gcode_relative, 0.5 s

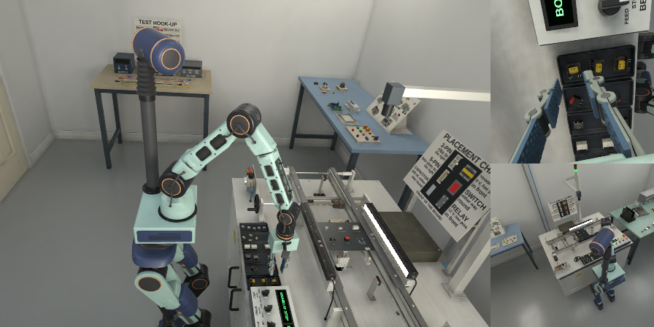R 416 -171 60, 0 1 -100, -99 -14 0, 35. Base. Camera 118 -1007 1066, 13 84 -53, 99 -10 9

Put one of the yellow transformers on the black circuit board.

G91 G1 X-3.1 Y-2.4 Z-22.7
